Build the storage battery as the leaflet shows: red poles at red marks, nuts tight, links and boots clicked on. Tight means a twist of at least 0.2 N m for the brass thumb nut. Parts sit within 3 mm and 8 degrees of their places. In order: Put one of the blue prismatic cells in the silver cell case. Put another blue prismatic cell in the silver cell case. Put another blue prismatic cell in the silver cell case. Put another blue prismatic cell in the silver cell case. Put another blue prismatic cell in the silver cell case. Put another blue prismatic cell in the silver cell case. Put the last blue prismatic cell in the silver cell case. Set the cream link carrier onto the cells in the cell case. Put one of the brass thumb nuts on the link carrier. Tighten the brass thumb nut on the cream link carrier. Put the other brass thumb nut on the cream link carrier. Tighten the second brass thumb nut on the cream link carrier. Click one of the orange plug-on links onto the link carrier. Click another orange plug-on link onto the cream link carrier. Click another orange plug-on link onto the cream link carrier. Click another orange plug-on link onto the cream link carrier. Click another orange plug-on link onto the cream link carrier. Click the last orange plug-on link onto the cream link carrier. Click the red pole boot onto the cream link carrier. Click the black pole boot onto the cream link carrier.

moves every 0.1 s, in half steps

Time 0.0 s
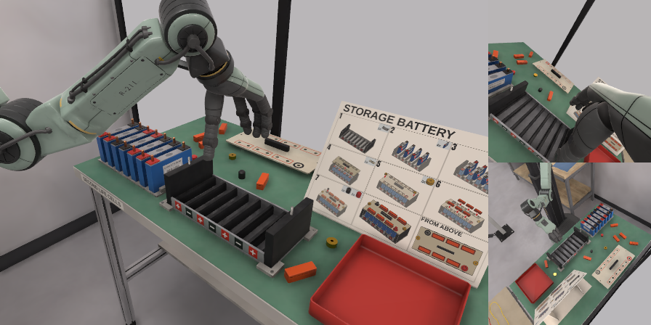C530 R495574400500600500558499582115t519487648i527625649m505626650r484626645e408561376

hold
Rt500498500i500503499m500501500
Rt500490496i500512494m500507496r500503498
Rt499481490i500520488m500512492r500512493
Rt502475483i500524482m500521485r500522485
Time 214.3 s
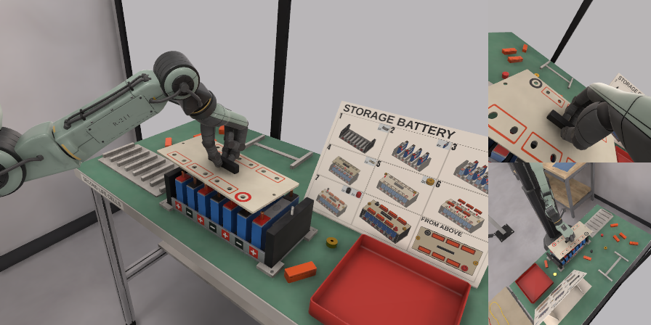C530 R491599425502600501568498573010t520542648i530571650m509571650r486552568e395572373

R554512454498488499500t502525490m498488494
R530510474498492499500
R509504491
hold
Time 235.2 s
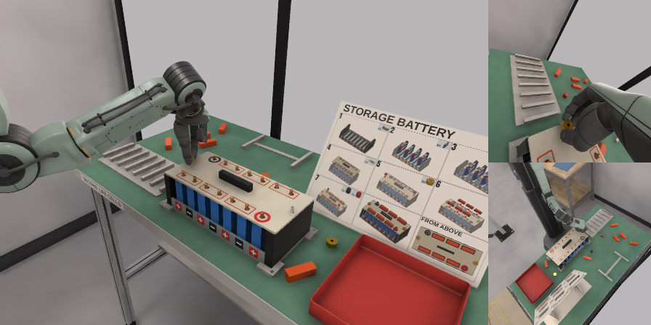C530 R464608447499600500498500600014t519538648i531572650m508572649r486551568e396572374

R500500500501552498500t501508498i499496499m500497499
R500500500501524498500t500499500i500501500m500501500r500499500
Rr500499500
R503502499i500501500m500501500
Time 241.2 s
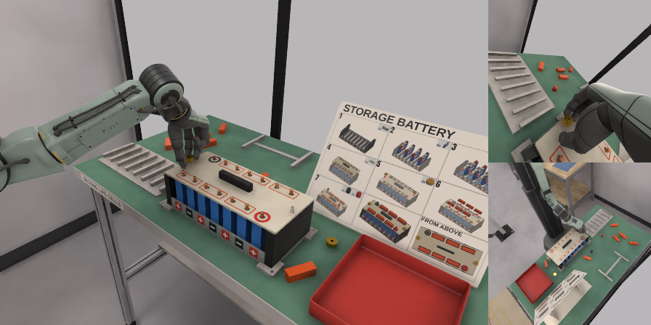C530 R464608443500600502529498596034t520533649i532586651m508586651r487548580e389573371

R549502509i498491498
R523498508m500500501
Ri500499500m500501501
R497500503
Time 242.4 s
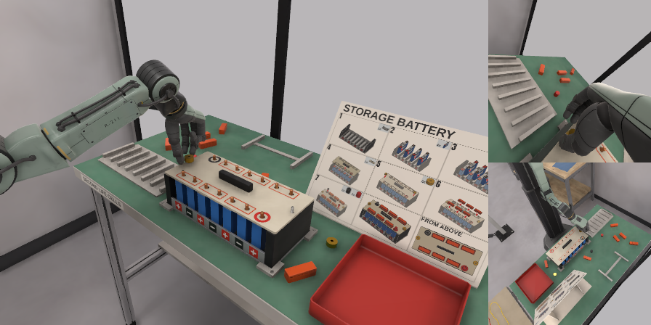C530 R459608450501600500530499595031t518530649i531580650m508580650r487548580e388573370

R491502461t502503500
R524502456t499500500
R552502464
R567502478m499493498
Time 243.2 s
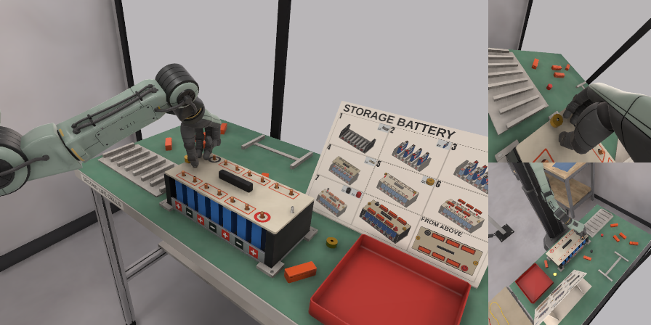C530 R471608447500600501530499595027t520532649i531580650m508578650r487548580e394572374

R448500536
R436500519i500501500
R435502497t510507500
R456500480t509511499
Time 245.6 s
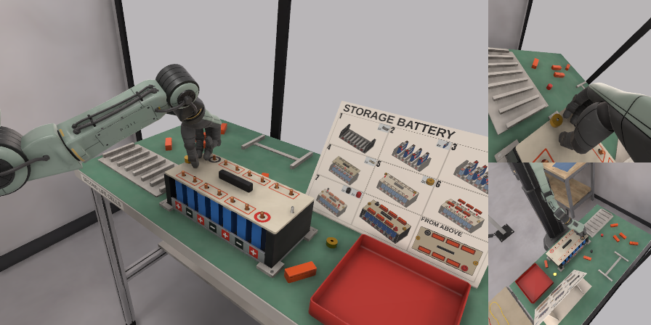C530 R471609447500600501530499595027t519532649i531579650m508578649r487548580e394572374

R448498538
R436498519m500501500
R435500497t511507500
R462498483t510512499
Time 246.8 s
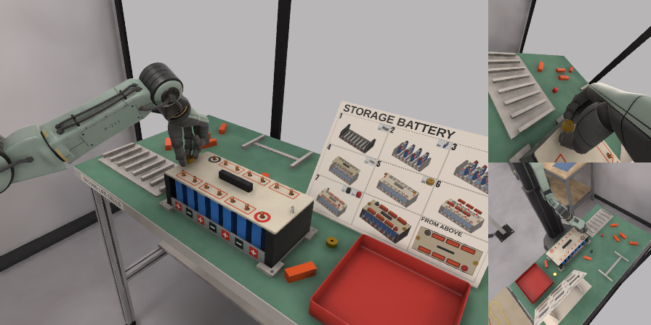C530 R464608446500600501530499595028t520533649i530579650m508580650r487548580e389573371

R504502500
hold
hold
R497500501500470500500t500499500i501501500
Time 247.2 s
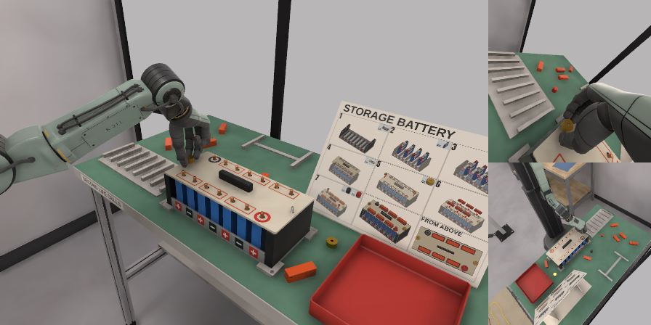C530 R464609446500600501530499595028t520533649i530579650m508580650r487548580e389573371

R500500500500440500500m500501500
R504502500500426500500
R504502500499416502500
R502500501499410502500t500504500i500495500m500496500
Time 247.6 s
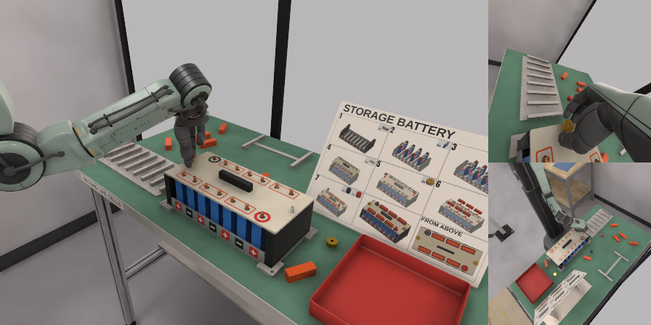C530 R464609446500600501476499597029t520532649i531580650m508581650r487548580e402571378

R502500501499410502500t500505499i499497499m500498499
R502500501499432502500t500514497i499493498m500494498r500500497
Rt502526491i498488496m500488495r500500496
R500498500500512500500t503535485i498483494m499484493
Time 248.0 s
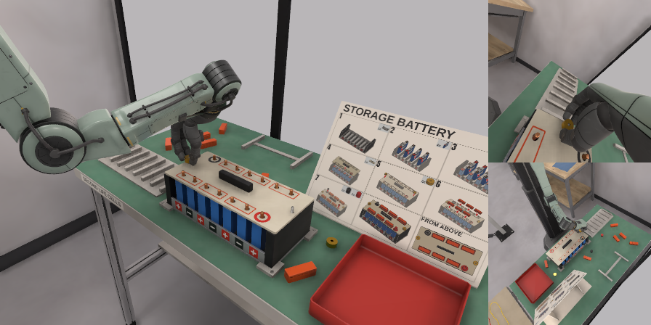C530 R464609446500600501434500576018t521538648i530575649m508576648r487548578e415568385

R497498501500544500500r500500497
R497498501500564500500t503530488i498485495m499486494r500500497
R499498502500572500500t503530487r500500497
R498498504500574500500t504532486i497485495m500485494r500501497
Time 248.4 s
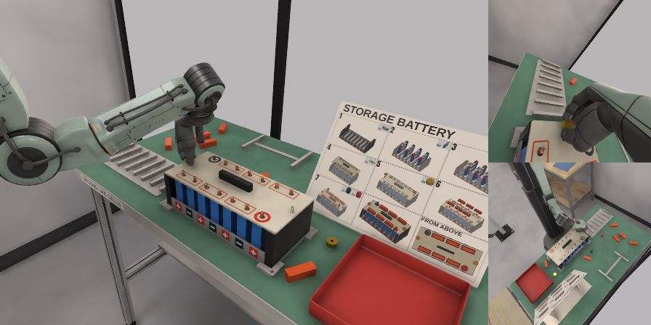C530 R464609446499600500472500596014t519540647i531573649m507575648r487548573e404571379

R499498502501574498500r500501497
R499498502501572498500t506532486r500501497
R498498504501572498500
R498498504501568498500r500501498
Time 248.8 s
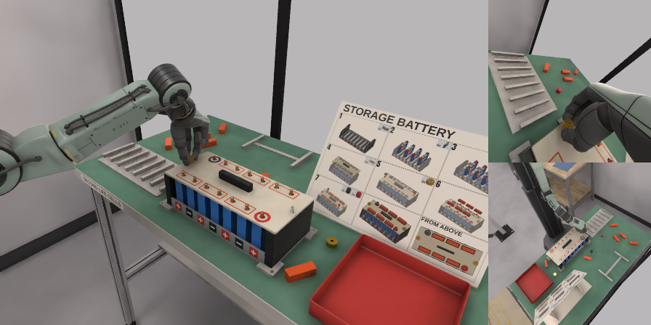C530 R464609446499600500527500596014t519541647i531573649m507574648r487550570e390573371

R499498502501562498500
R501498503501556498500
R501498503501536498500i497484494r500501499
hold
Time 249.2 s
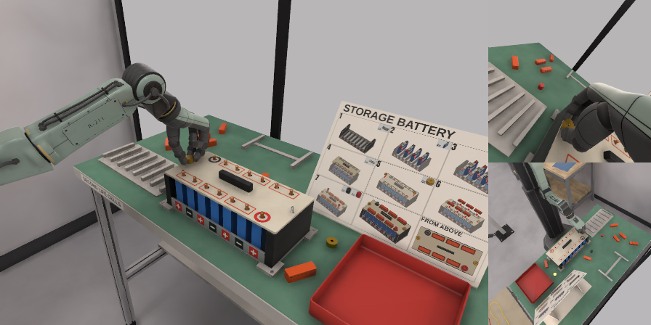C530 R464609446500600501562499578014t519541647i531573649m507574648r486551568e384573367

hold
R501498503500524500500
R501498503500548500500
R501498503498556499500
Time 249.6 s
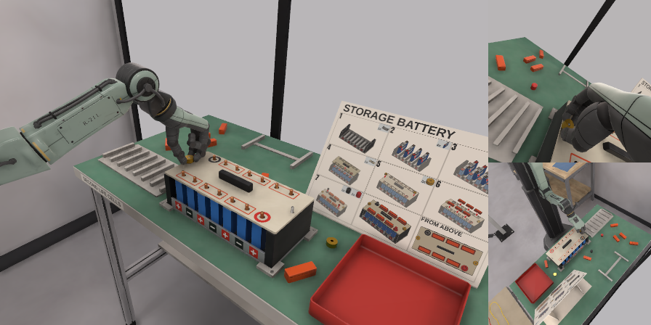C530 R464609446500600501576500565013t519541647i531573649m507574648r486551568e383572365

R501498503498556499500
R502498501500556500500t507532486
R502498501500560500500
R502498501498558499500
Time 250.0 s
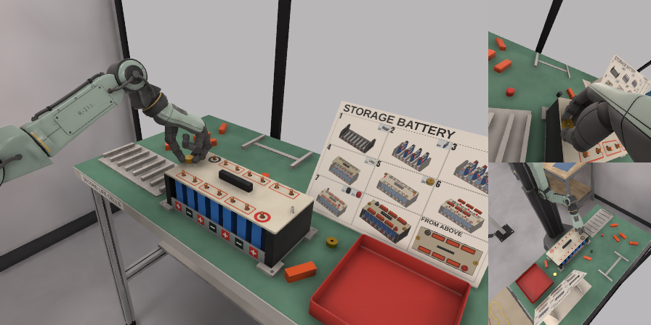C530 R465609446500600501597500526013t520541647i531573649m507574648r486551568e385573367

R502498501498534499500
R502498501
R502498501500502500500
hold
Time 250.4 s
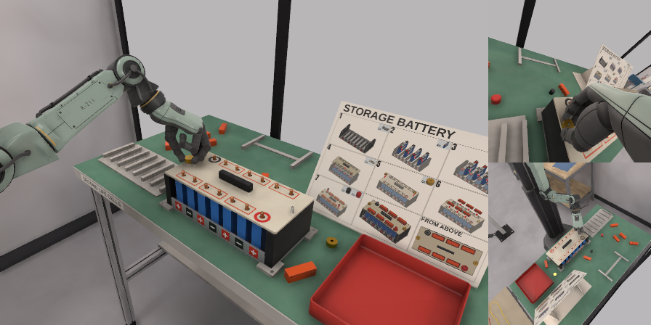C530 R465609446501600500599499511013t519541647i531573649m507574648r486551568e387573369

hold
R502498501499528502500
R502498501499558502500
R502500501498568499500
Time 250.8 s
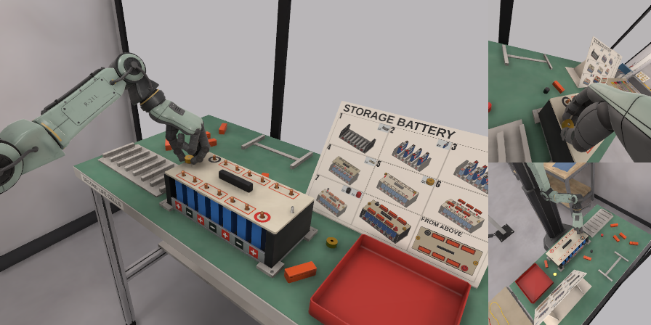C530 R465609446501600501599500489013t519541647i531573649m507574648r486551568e390573373

R502500501498568499500
R503498499499568502500t509532486
R503498499498564504500
R501498498497540501500
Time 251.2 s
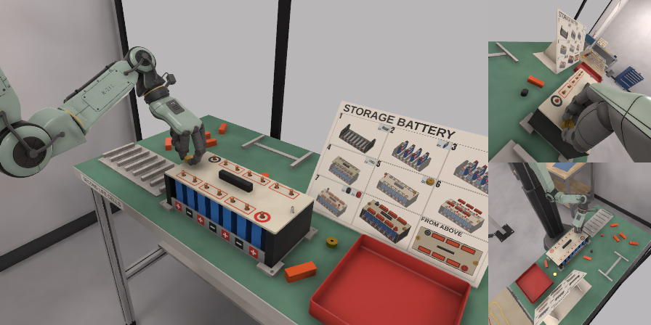C530 R465609446501600501582499442013t518541647i531571649m508575648r486551568e397571386

R502498496497514501500
R500498496
Rt512533486
Rt509525491i497489496m500488495
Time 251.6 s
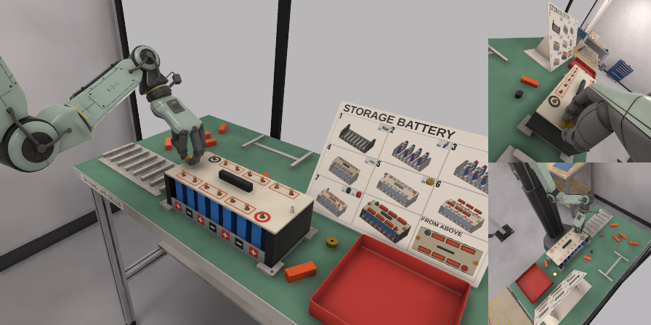C530 R465609446501600500578499438013t518541647i531571649m508575649r486551568e397571388

Rt503509498i499496499m500496499
R500500496499504502500t499500500i500501500m499500500
R500500496t500500499m500501500
Rt501500500i500501500
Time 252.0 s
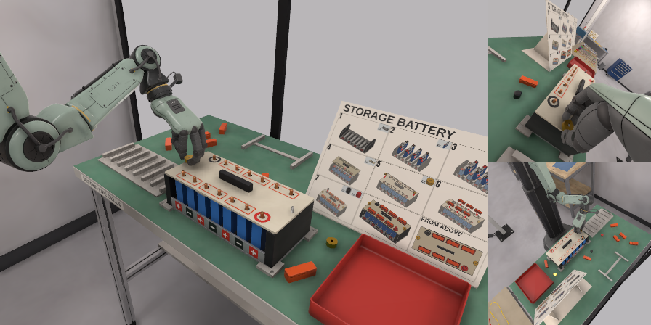C530 R465609446501600500577499436018t517537648i532573649m508576649r486551568e398570389

Ri500501500m500501500
Rt501499500i500503500m500503500
Rt500497499i500504500m500504500
Rt500497499i499504500m500502500
Ri500501500m500499500
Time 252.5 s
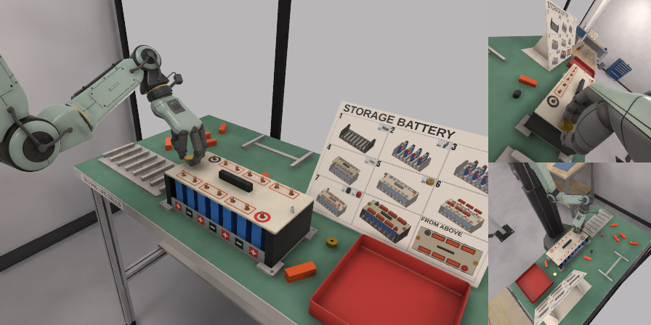C530 R465609445500600500577499436024t517535647i531577649m508580649r486551568e398570389

Rt501498501i500501500m500500501r500498505
Rt502498501i500502500r500497508
Rt502498501m501502500r500497508
R497498501i499502501r500499506
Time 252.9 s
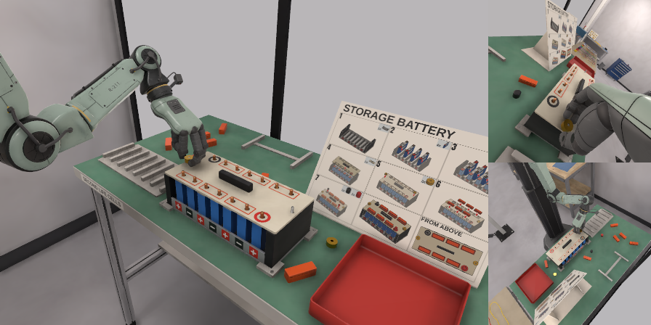C530 R465609445500600499577499436027t519533648i531579649m508579650r487549574e398570389

Rm500501500r500500504
R500500500
hold
R500500500500480500500r500500501
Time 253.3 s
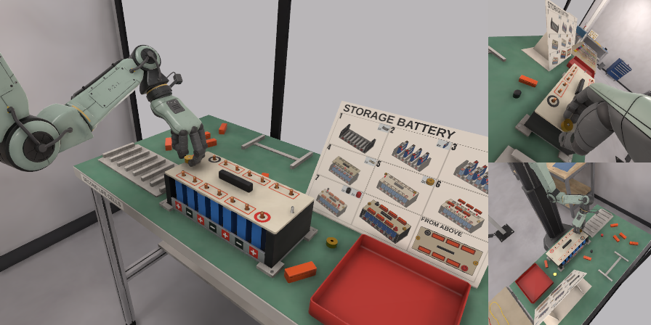C530 R465609445500600499577499436030t519532648i530581650m508581650r487548579e398570389

R500500500500444500500
R499500497500422500500
R500498496503418499500
R499500497503420499500
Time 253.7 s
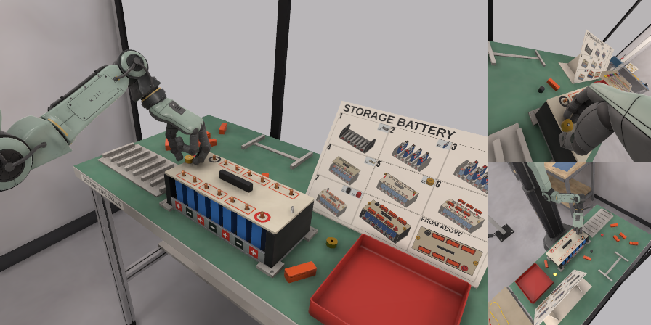C530 R465609446500600499599500483030t519532648i530581650m508581650r487548580e391572376

R500500500501428498500
R500500500501436498500
R500500500503438499500
R501500498503440499500
